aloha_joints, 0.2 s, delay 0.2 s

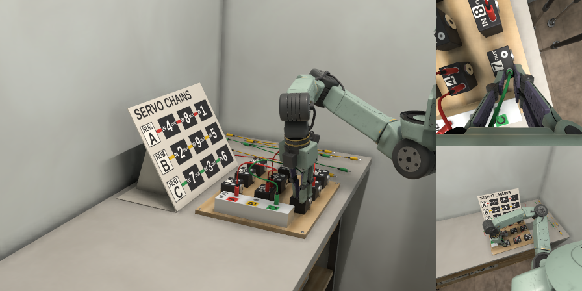R joints 27 109 -75 125 -60 104 -151, 495 174 74, -7 -25 -97, -95 31 -1, 17. Torso joints 600. Base. Camera 175 1448 604, 38 -87 -30, -91 -41 3
[0.479, 1.895, -1.315, 2.177, -1.045, 1.820, -2.635, 0.14, 0.600, 0.000, 0.000, 0.000]

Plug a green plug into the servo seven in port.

[0.487, 1.904, -1.290, 2.171, -1.025, 1.837, -2.640, 0.14, 0.600, 0.000, 0.000, 0.000]
